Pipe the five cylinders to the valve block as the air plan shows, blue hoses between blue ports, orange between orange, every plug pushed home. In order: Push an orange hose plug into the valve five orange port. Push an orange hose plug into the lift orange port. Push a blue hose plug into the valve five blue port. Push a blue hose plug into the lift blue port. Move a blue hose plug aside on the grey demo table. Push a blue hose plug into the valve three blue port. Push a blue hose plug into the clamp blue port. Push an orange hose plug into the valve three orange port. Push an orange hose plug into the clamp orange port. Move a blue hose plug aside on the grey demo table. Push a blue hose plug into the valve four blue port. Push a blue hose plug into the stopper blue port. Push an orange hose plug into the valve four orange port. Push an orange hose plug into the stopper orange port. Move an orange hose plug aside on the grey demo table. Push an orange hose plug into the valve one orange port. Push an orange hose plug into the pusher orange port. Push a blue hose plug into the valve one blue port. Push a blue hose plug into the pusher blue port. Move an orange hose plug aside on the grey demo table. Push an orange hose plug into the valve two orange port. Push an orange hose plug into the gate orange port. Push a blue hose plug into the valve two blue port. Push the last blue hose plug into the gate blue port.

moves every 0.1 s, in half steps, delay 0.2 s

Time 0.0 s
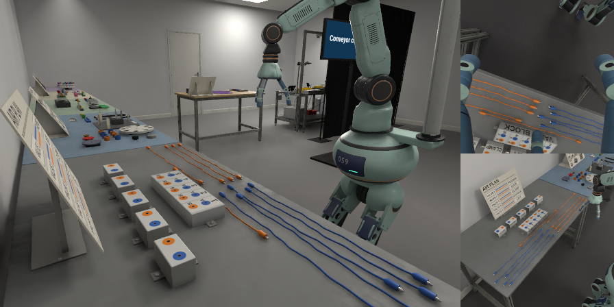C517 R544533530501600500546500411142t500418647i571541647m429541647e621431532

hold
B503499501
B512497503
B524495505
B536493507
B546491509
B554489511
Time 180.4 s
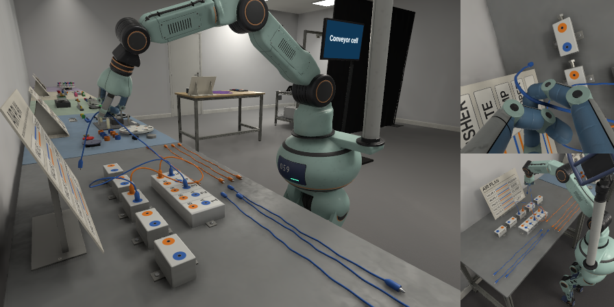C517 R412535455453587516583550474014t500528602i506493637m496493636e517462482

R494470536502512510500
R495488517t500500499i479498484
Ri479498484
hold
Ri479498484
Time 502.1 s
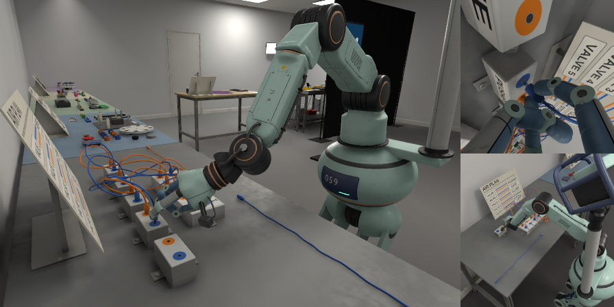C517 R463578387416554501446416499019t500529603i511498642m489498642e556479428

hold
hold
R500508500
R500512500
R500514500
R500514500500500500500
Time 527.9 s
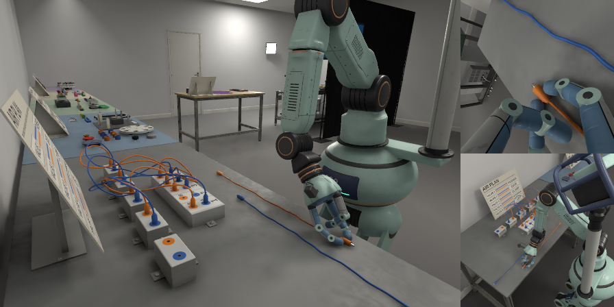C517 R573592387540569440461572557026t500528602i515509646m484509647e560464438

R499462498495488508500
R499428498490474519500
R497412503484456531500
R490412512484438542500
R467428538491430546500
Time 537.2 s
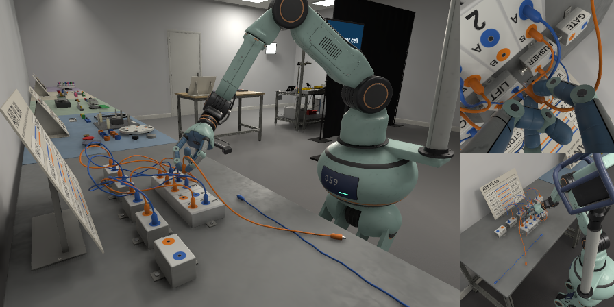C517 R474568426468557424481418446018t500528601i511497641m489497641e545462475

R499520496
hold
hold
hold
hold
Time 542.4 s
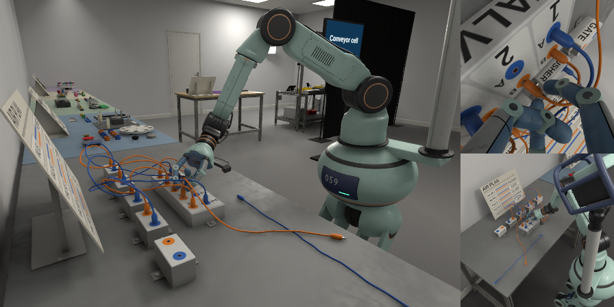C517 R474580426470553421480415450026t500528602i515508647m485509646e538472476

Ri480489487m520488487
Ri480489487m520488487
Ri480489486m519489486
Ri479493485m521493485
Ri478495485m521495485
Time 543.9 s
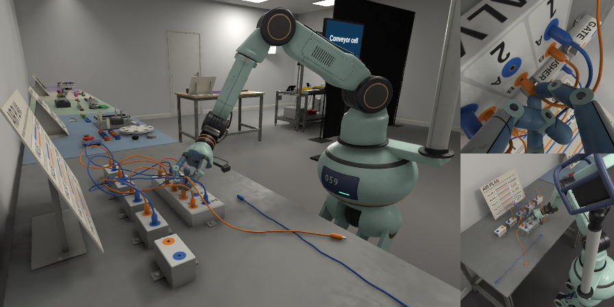C517 R473579425470553421481415451014t500528601i509501643m492500642e538472475

R501522502
R501528502
R501530502
R500526500
R500522500t500500501
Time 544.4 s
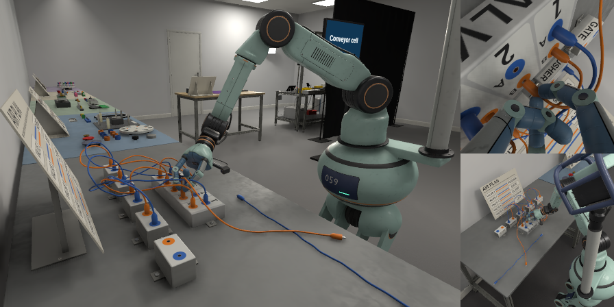C517 R473581425470553421481415451016t500528601i509505643m492504642e537474476

R499512496
R498502494
R498502494
Ri479492486m520493486
hold
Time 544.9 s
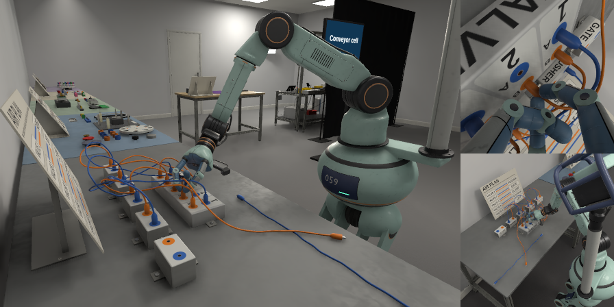C517 R473582425470553421481415451016t500528602i509505643m492504642e537474476

hold
Rt500500499i496500496m502501498
Ri510506499m490506499
hold
Ri510505498m490505498
Rt500500501i505503502m494503503
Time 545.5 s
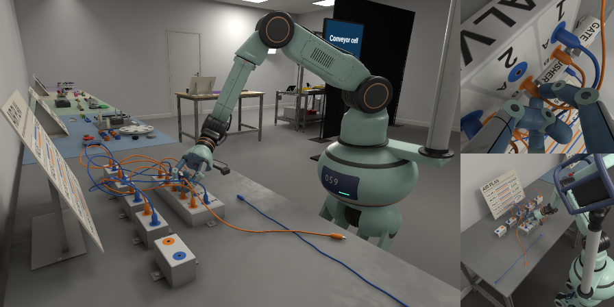C517 R473582425470553421481415450018t500528602i511506642m490505641e537474475

Ri499500504m500501505
Ri495498503m505499503
Ri495498503m504499503
hold
hold
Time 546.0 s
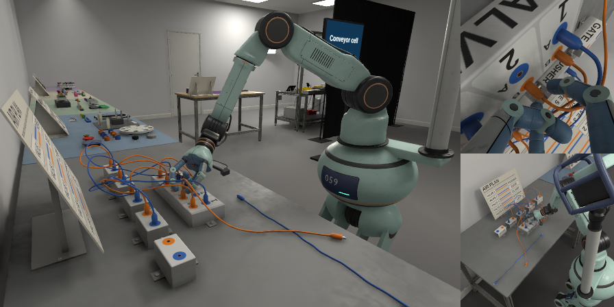C517 R473582425470553421480415450030t500528602i518510645m483509644e537474475

Rm501500501
hold
R501498504
R508486523
R515470541
R518450549
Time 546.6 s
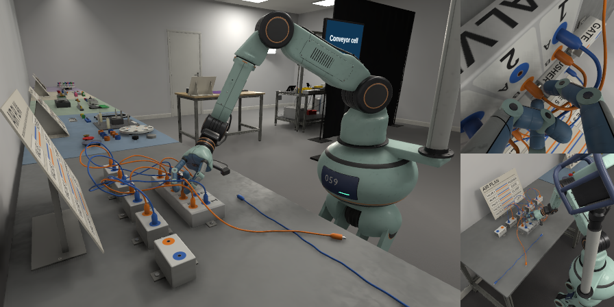C517 R473582426470553421480415450026t500528603i515509646m485509647e537474475

R517432545
R510420526
R503418509
R501422502
R500434500
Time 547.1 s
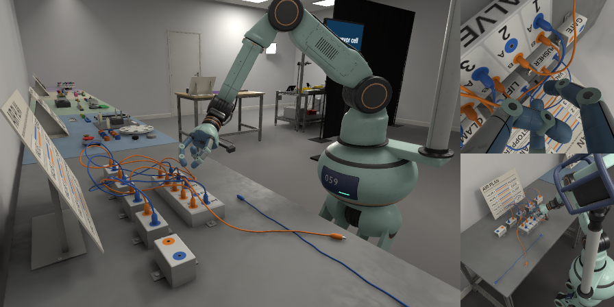C517 R477565436470553421480415450026t500528602i515509646m485509647e545461481

R500462500
hold
R497500499
hold
R506500498
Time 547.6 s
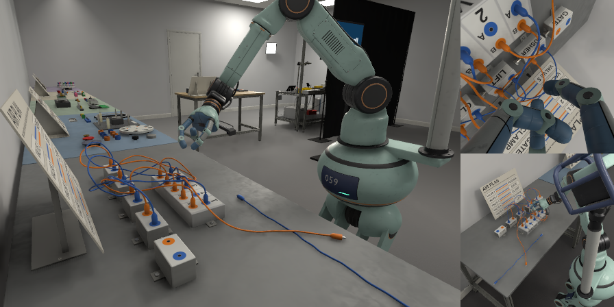C517 R477554436470554421480416450026t500528602i515509646m485509647e552453481

R535498485
R567496469501502496500
R590494456510514479500
R603492450520526461500
R604490451524532449500
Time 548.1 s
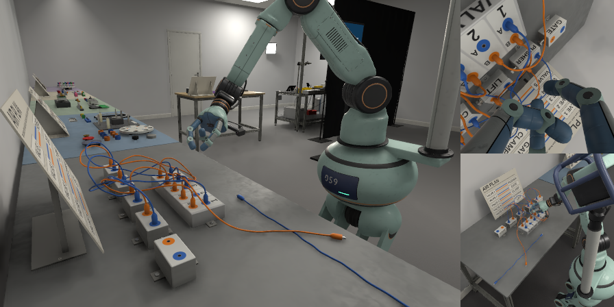C517 R487553431470555422476417450026t500528603i515509646m485509647e556450479

R598492453525536446500
R588492455525536446500
R582492455522534449500
R578492457523532451500
R580496458522532449500
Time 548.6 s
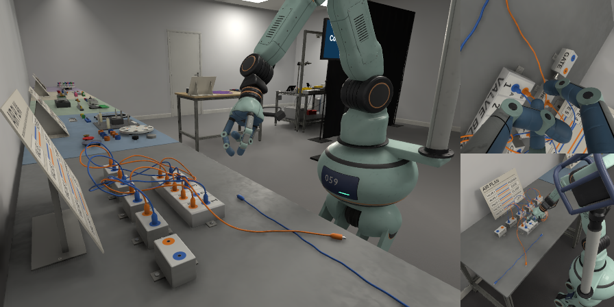C517 R513552418482581444428451451026t500528603i515509646m485509647e578436470

R584498456523534447500
R590506454525536442500
R597518450528540437500
R595540450529542434500
R586560456529542434500
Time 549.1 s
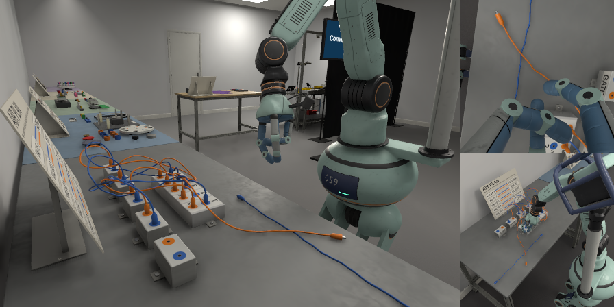C517 R537552407512593465403502474026t500528602i515509646m485509647e584435465

R567580467528540437500
R547596476526540437500
R529596485521534447500
R519586489515526460500
R516572492508516476500
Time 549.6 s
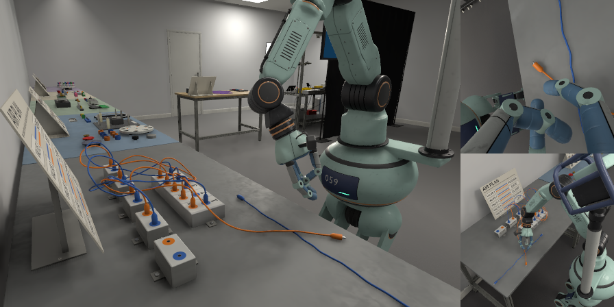C517 R557571397553582476420557517026t500528602i515509646m485509647e568449448

R513556495503508490500
R510534498
hold
R500502500
hold
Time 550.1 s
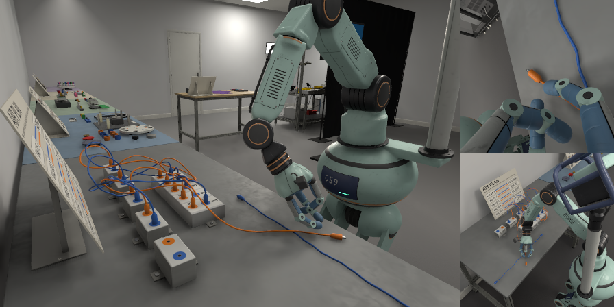C517 R561586396562574475431567528026t500528603i515509646m485509647e557465440

hold
R513504495500498500500
R531508491500494500500
R543510489500492500500
R544512486500492500500
R531518491
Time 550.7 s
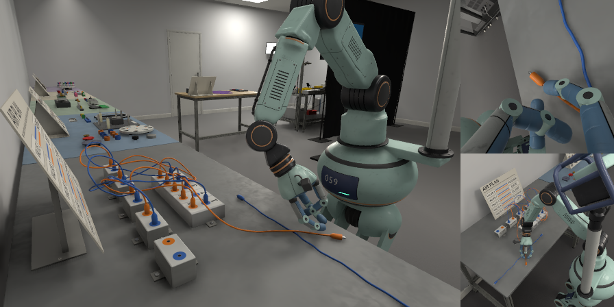C517 R563587395562574476431567527026t500528602i515509646m485509647e558465439

R512524498500498500500
R500526500
R500526500
R500518500
R500510500i500502501m499502501
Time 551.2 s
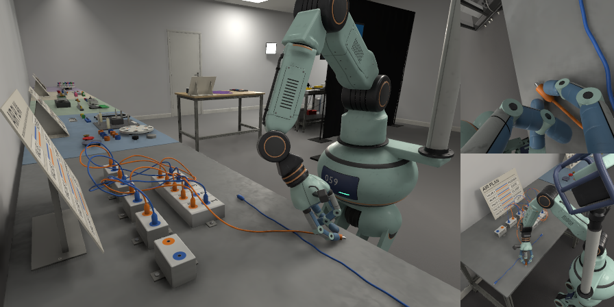C517 R570592393563574478430567524026t500528602i515509646m485509647e559468434

Ri501506503m498507503
Ri501510504m496511504
Ri496508504m501510504
Ri478492487m521493487
Ri479492486m522492486
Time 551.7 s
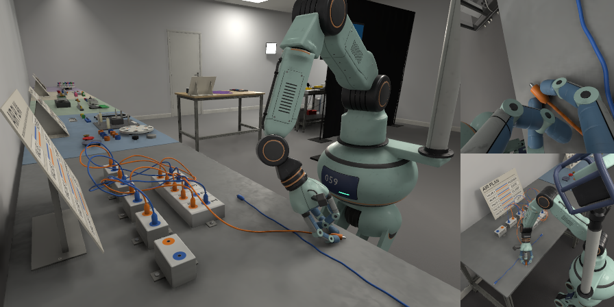C517 R570594393563574478430567524023t500528603i514505646m486505646e558469434

Ri483494488m519494488
Ri484499491m518498491
Ri484502492
hold
hold
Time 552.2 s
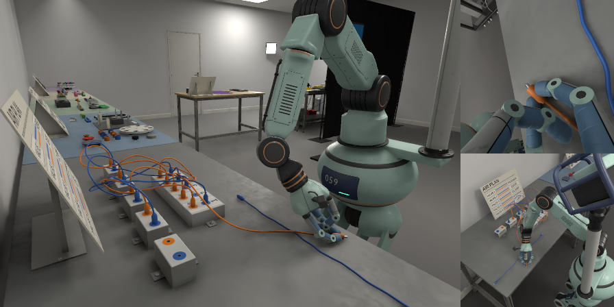C517 R570595393563574478430567524018t500528602i510500643m488501644e558470434

hold
hold
hold
Rt500500499i489501498m511500498
Ri481494487m520493487
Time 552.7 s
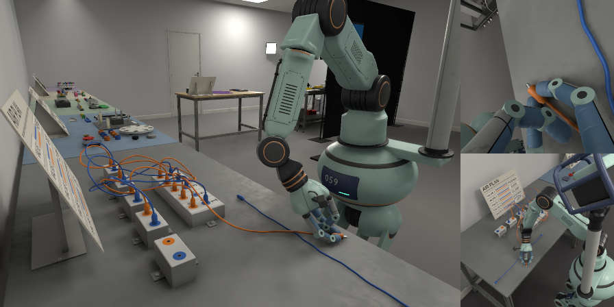C517 R570594393563574478430567524018t500528603i511501643m488502644e558470434

Ri480494486
Rm520494486
Rt500500501i481499489m519498488
Ri482500490
hold
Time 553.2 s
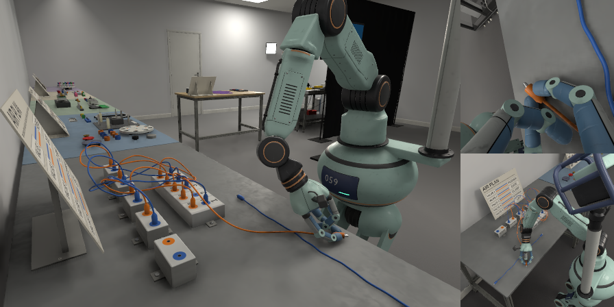C517 R570595393563574478430567524018t500528602i510497642m488498643e558470434

hold
hold
hold
R500474500
R500444500501500502500
R497420499505502513500
